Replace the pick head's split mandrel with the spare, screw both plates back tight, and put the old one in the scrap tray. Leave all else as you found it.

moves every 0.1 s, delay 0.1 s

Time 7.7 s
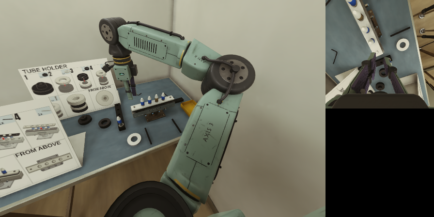C543 R466572358500600500499500400020e542530314 E484543

R499531505e503511505
R499531504e504511504
R500525503e504509503
R500518502
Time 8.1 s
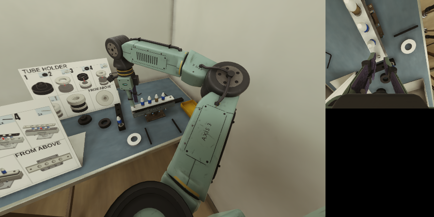C543 R465585360500600500499500400020e543535316 E484543

R500510501
R500506500
hold
hold
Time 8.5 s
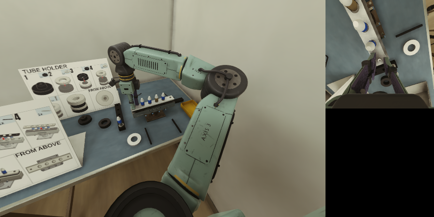C543 R465589360500600500499500400020e544537317 E484543

hold
R500501500
R500503500
R500504500
R500504500
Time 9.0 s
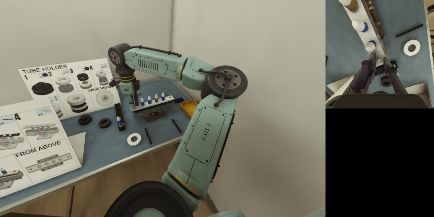C543 R465590360500600500499500400020e544538317 E484543

R500500500
hold
hold
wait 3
R500500500500500500480
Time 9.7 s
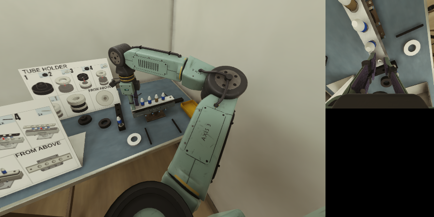C543 R466590360500600500499500400020e544538317 E484543

hold
hold
hold
hold
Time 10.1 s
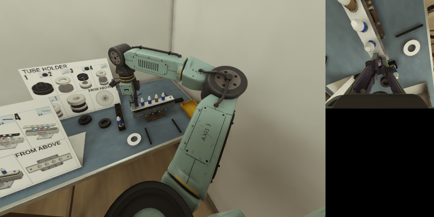C543 R465590360500600500500500400006e544538317 E484543

hold
hold
hold
hold
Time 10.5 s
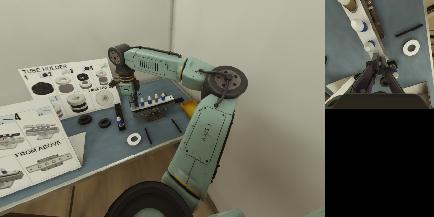C543 R465590360500600500499500400005e544538317 E484543

hold
R500500501500496500500
R500500500500488500500
R501500500500469501500
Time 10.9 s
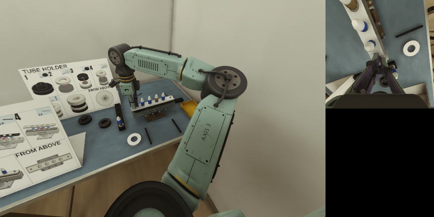C543 R465590360501600500503500400004e544538317 E484543

R501500500500451501500e503517506
R501500500500442500500
R501500501500441500500e500518508
R501500501500440500500
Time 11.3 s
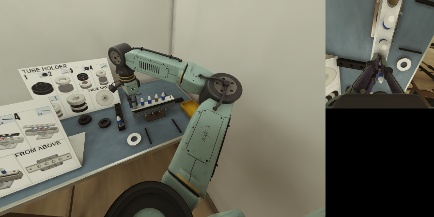C543 R466590360500600500567500426004e545544320 E484543

R501500501500441500500e499516507
R500500501500440500500e499503502
R500500501499440500500e499501501
R500500501500439500500e499496499
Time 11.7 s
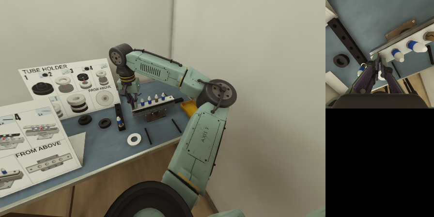C543 R466590360500600500600500502004e545550322 E484543

R500500501500440500500e498498500
R499500501500441499500e498503502
R499500501500439499500e498499501
R499500501500440500500e499500501
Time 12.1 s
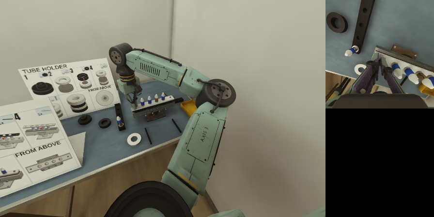C543 R466590360500600500563500577004e545550322 E484543

R499500501500440500500e500496499
R499500500500441500500e500500500
R499500500500441500500e499502501
R499500500500440500500e500498499
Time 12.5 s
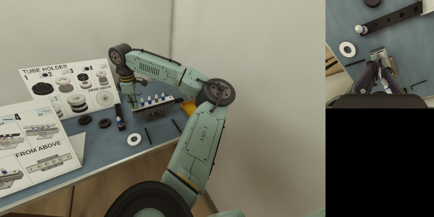C543 R465590361500600500481500598004e544549322 E484543

R499500500500441501500e500502501
R499500499500440501500e500500500
R499500499500440500500e500500500
R499500499500440500500e501499499
